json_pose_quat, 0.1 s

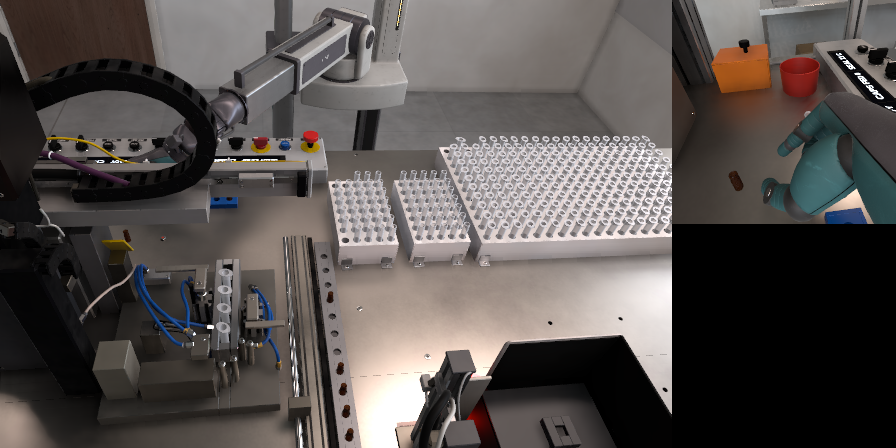R 689 -539 63, 61 -26 -75, -40 -92 0, 11, tips 15 26 122, 15 69 123, 7 36 87, -9 31 78, -18 32 70. Camera 1540 -258 822, -70 14 -70, 12 99 8
{"arm": {"position": [0.689, -0.539, 0.063], "rotation": [0.072, 0.916, -0.190, 0.347], "gripper": 0.011, "thumb": [0.015, 0.026, 0.122], "index": [0.015, 0.069, 0.123], "middle": [0.007, 0.036, 0.087], "ring": [-0.009, 0.031, 0.078], "little": [-0.018, 0.032, 0.070]}}

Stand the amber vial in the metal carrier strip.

{"arm": {"position": [0.704, -0.544, 0.061], "rotation": [0.046, 0.924, -0.122, 0.361], "gripper": 0.012}}
